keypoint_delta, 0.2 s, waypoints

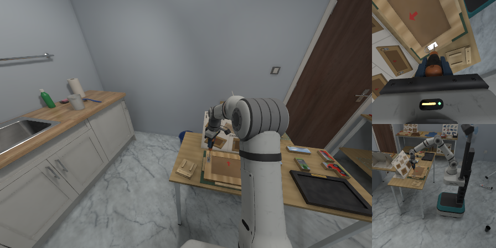R 160 542 587, 0 100 1, -64 1 -77, 33. Base. Camera 1531, 0 55 83, 100 0 0

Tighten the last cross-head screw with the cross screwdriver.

R500504499480500475520500524 B499500500
